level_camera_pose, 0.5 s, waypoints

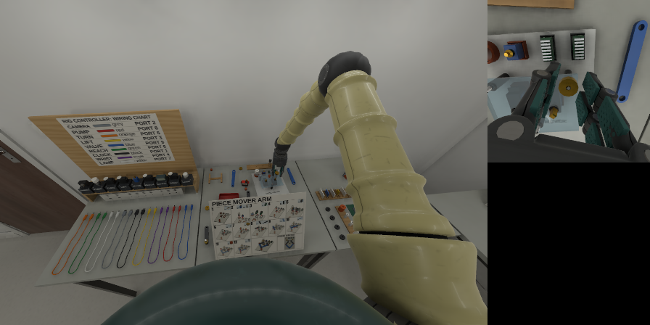R 216 784 698, 1 100 -1, 99 -1 -17, 34. Base. Head -5 45. Camera 854, 0 71 71, 100 0 0
R554696425501600499599499483034 B500500500 E500500

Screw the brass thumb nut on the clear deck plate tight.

R554696424501600499599499483003
